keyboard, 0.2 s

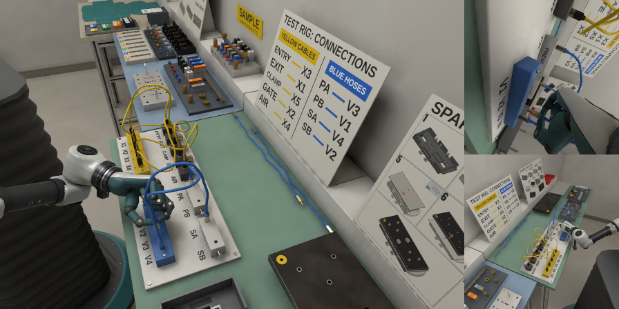R -158 548 427, 44 28 -86, 89 2 46, 0, tips 19 36 105, 19 56 107, 7 45 63, -10 43 56, -22 41 51. Base. Camera 1480, 0 64 77, 100 0 0

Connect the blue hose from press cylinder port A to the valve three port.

> f4
